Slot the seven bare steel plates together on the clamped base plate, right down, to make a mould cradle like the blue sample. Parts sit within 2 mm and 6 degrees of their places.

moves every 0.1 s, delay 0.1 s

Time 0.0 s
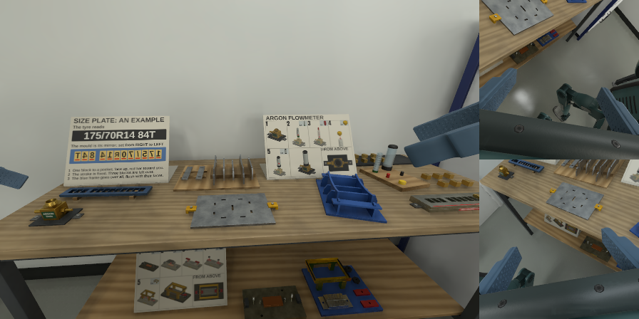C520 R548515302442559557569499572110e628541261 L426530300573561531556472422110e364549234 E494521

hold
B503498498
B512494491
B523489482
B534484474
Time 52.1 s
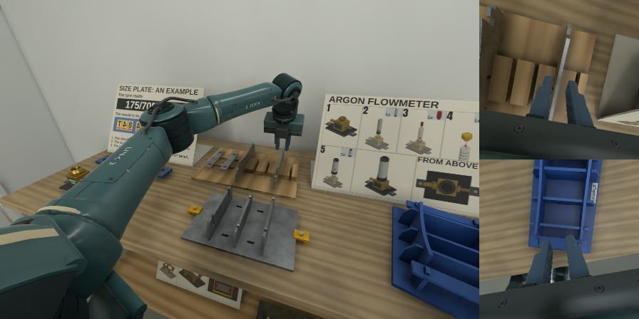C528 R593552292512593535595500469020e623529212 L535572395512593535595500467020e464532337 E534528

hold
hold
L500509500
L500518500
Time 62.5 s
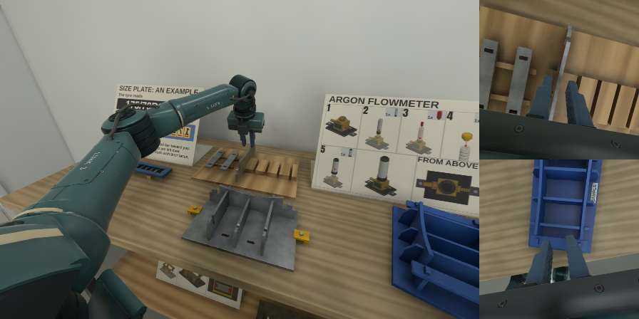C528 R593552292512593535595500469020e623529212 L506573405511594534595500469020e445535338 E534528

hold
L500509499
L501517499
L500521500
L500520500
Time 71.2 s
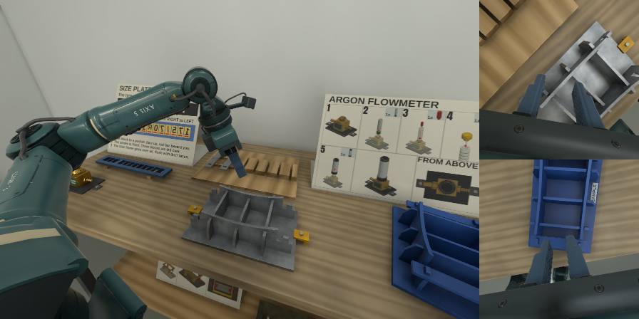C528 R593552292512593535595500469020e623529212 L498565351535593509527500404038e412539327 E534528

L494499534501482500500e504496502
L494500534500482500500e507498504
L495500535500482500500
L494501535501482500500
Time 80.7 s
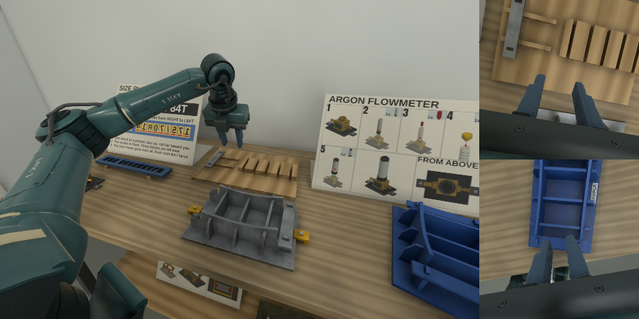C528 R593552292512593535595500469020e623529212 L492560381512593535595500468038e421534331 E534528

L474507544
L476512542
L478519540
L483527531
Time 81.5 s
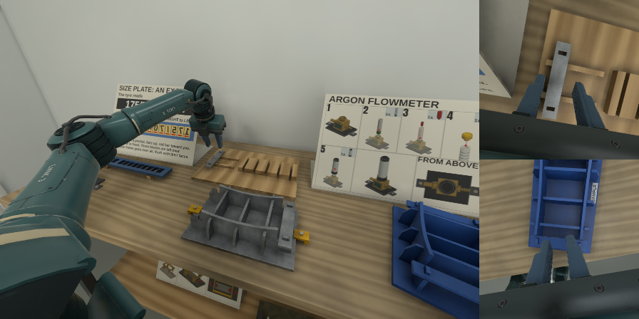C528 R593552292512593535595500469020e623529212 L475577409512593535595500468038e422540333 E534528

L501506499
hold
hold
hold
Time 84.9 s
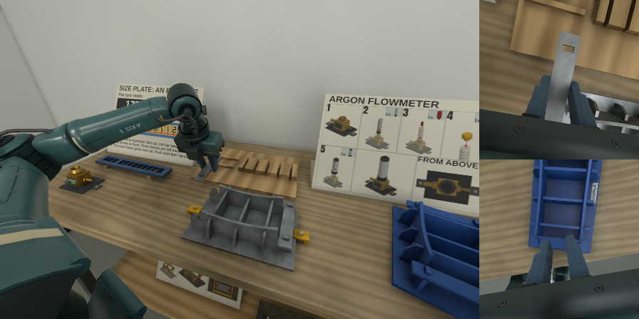C528 R593552292511593535595500469020e623529212 L477573360511593535595500469025e401542319 E534528

L502503450
L502505456
L502509469
L501513485
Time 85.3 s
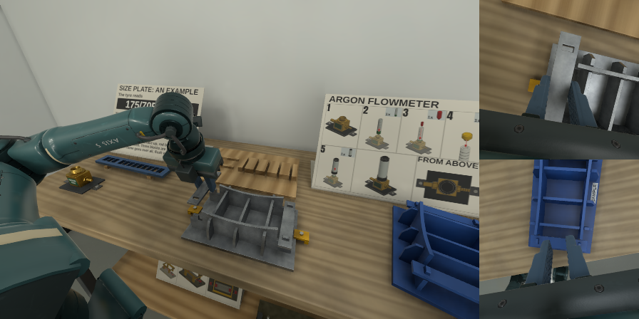C528 R593552292512593535595500469020e623529212 L478575342512593535595500469025e399542317 E534528

L500512496
L500506499
hold
hold
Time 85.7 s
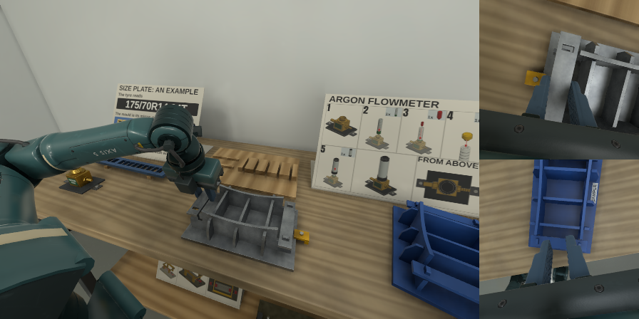C528 R593552292512593535595500469020e623529212 L478578341511593535595500469025e398543316 E534528

L500502500
L499505500
L499506499
L499507499
L500507500
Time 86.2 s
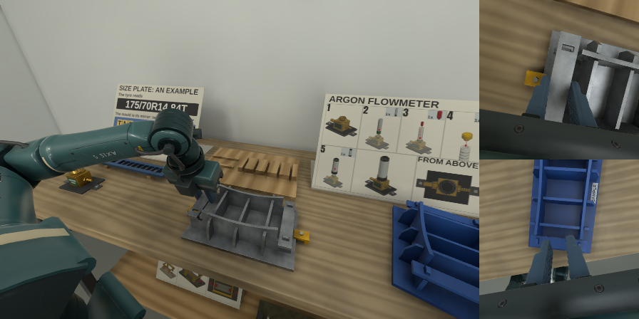C528 R593552292512593535595500469020e623529212 L477580341511593535595500469025e398543315 E534528

L500508500
L500508500
L500508500
hold
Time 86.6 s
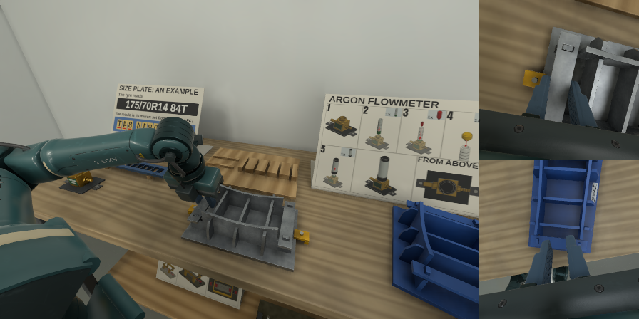C528 R593552292512593535595500469020e623529212 L477584341511593534595500469025e397544315 E534528

L500502500
hold
hold
L500502500500500500513
hold
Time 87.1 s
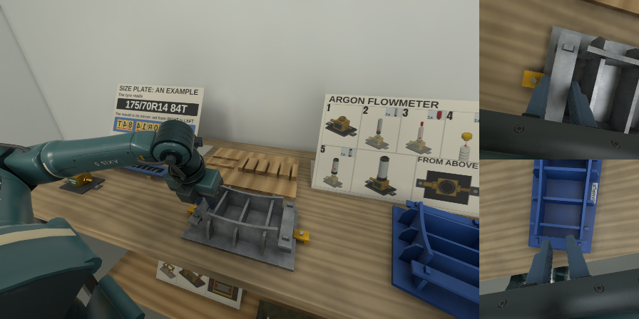C528 R593552292512593535595500469020e623529212 L477585341511593535595500469026e397544315 E534528

hold
hold
L500496500
L500490500
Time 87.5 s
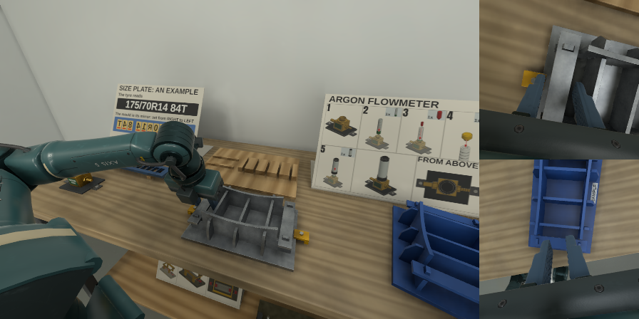C528 R593552292512593535595500469020e623529212 L477585341511593535595500469038e397544315 E534528

L500482500
L500474500
L499468496
L497463491e503489502
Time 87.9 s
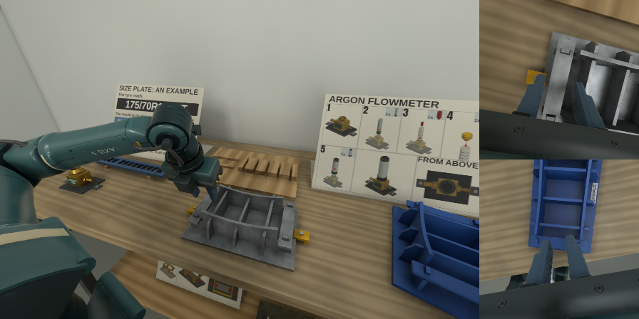C528 R593552292512593535595500469020e623529212 L477576340512593535595500469038e398543316 E534528

L495463487
L495468485
L495477486
L496484489
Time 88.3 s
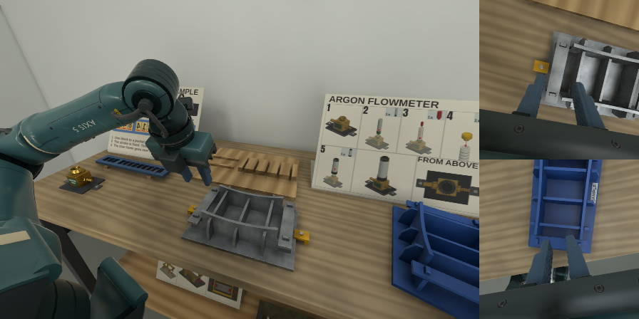C528 R593552292512593535595500469020e623529212 L475561335512593535595500469038e399539317 E534528

L498491493
hold
L500499500
hold
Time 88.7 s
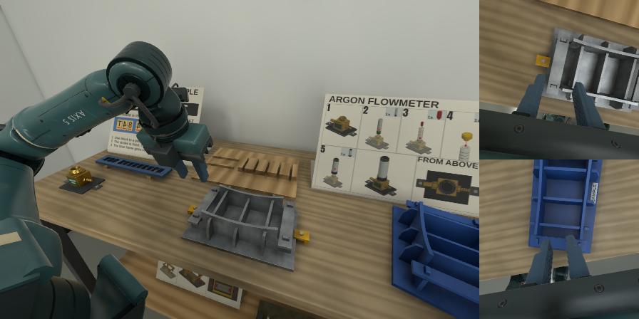C528 R593552292512593535595500469020e623529212 L474557332512593535595500469038e400537317 E534528

hold
hold
hold
hold
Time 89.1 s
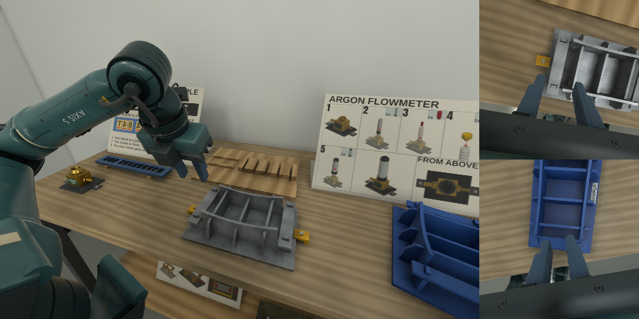C528 R593552292512593535595500469020e623529212 L474557332512593535595500469038e400537317 E534528

hold
hold
hold
hold
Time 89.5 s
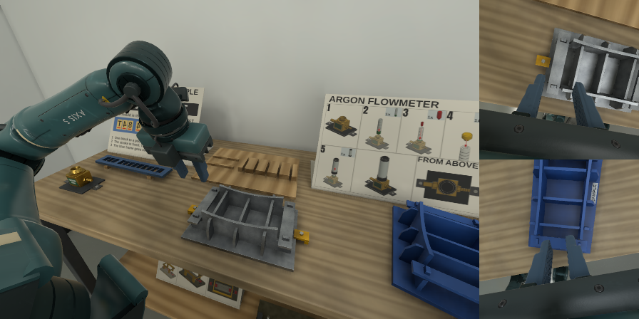C528 R593552292512593535595500469020e623529212 L474557332512593535595500469038e400537317 E534528

done
